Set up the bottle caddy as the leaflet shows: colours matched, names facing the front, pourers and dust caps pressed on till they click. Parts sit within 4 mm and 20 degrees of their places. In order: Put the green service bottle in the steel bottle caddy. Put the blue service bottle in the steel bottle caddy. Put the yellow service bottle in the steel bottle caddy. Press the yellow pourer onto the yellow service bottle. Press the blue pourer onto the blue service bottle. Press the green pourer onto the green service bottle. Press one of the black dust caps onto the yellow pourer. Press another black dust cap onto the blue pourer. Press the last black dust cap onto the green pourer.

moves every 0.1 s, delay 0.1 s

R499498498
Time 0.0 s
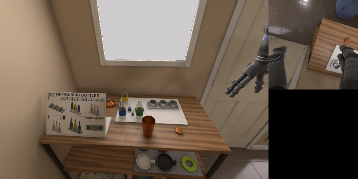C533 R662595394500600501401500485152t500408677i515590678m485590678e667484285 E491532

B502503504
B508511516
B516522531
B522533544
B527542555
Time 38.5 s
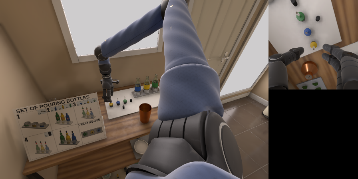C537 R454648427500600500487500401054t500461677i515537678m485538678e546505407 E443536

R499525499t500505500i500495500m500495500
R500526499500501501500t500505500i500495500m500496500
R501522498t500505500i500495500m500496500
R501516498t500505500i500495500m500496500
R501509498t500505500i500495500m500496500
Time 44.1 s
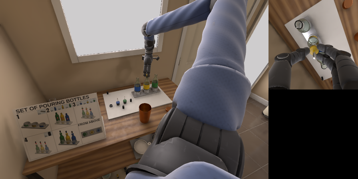C537 R529623474499600500478500403017t500479676i515520678m485518678e592499389 E443536

R500504498
R500504498
R500505498t500513495i500489496m500490496
R500507498t500515494i500487496m500489496
R501508498t500517493i500486495m500488495
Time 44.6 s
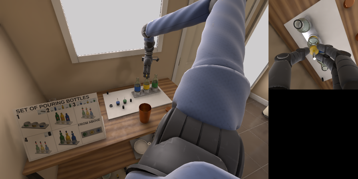C537 R529625474499600500478500403017t500479676i515519677m485517677e592500390 E443536

R501498498
Rt500518493i500487496
hold
R500499498
hold
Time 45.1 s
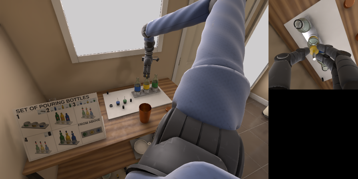C537 R529625474499600500478500403017t500479676i515519677m485517677e592500390 E443536

hold
R501497498
R500494498
Rt500515494i500488496m500489496
R500495498t500513495i500490497m500491497
Rt500512496
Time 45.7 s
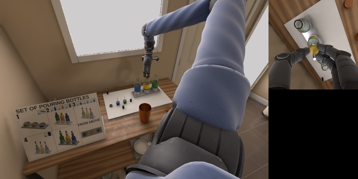C537 R529624474499600500478500403017t500479676i515519677m485517677e592499389 E443536

Rt500514495i500489496m500490496
Rt500513495i500490496m500491496
Rt500512496i500490497m500491497
R500498498t500510496i500492497m500493497
R500499498t500503499i500497499m500498499
R500500498t500499500i500501500m500501500
Rt500498500i500502500m500502500
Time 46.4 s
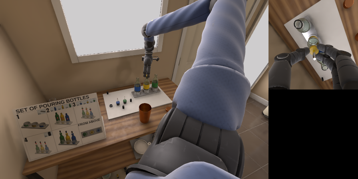C537 R529625474499600500478500403019t500478676i515520677m485518678e592499389 E443536

Rt500497500i500503500m500503500
Rt500496500i500504500m500504500
Rt500488500i500513500m500515500
R501494498t500486500i500515500m500517500
R501488499
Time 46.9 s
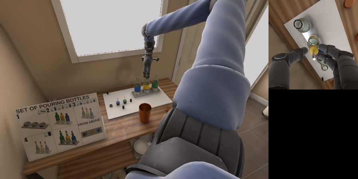C537 R529625474499600500478500403036t500469677i515528678m485527678e592500389 E443536

R500480499t500494500
R498476497
R492479494
R484485490500499500500
R476492487500498500500
